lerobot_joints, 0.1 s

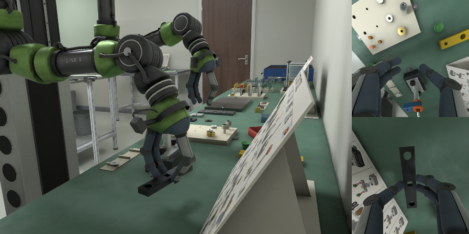R joints -3 -6 99 -13 -58 -160, 483 -217 77, -5 0 -100, -97 24 5, 21, tips 0 -20 144, 12 18 146, -12 17 147. L joints -7 -12 118 16 -70 156, 441 151 161, 0 0 -100, 87 -50 0, 37, tips 0 27 145, 12 -26 146, -12 -27 147. Torso joints 816. Base. Camera 711 -693 313, -39 89 -23, 92 39 -3
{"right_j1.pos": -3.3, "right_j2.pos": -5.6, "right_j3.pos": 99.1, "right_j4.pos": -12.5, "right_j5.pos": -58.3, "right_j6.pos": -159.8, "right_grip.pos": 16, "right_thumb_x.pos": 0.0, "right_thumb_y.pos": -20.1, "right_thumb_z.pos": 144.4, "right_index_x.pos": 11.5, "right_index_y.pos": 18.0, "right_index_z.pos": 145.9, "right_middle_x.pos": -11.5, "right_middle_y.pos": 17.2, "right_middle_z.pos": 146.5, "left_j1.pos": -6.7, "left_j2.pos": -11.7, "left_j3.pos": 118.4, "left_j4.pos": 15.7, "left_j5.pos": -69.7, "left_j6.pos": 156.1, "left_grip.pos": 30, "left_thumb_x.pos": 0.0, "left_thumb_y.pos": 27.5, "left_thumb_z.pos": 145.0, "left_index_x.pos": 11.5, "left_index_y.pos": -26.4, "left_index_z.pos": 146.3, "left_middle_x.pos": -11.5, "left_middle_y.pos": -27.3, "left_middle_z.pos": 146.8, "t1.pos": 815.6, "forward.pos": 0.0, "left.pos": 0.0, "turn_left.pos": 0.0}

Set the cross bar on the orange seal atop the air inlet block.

{"right_j1.pos": -12.3, "right_j2.pos": -8.1, "right_j3.pos": 108.6, "right_j4.pos": -14.4, "right_j5.pos": -66.2, "right_j6.pos": -156.5, "right_grip.pos": 5, "right_thumb_x.pos": 0.0, "right_thumb_y.pos": -6.6, "right_thumb_z.pos": 139.9, "right_index_x.pos": 11.5, "right_index_y.pos": 8.8, "right_index_z.pos": 142.9, "right_middle_x.pos": -11.5, "right_middle_y.pos": 4.8, "right_middle_z.pos": 142.0, "left_j1.pos": -6.6, "left_j2.pos": -11.7, "left_j3.pos": 118.3, "left_j4.pos": 15.8, "left_j5.pos": -69.6, "left_j6.pos": 156.1, "left_grip.pos": 30, "left_thumb_x.pos": 0.0, "left_thumb_y.pos": 28.2, "left_thumb_z.pos": 145.0, "left_index_x.pos": 11.5, "left_index_y.pos": -26.5, "left_index_z.pos": 146.2, "left_middle_x.pos": -11.5, "left_middle_y.pos": -27.4, "left_middle_z.pos": 146.8, "t1.pos": 815.6, "forward.pos": 0.0, "left.pos": 0.0, "turn_left.pos": 0.0}
